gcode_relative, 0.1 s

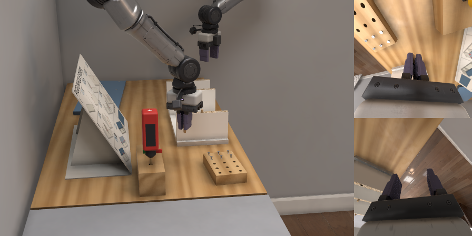R 140 -251 939, 1 0 -100, 3 -100 0, 60. L -204 328 902, -1 0 -100, 96 29 -1, 6. Base. Camera -1131 1452 1477, 61 -71 -36, -76 -65 -1

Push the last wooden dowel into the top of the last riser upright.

T2 G91 G1 X13.1 Y-16.5 Z9.3 A0.0 B0.0 C0.0 S0.0
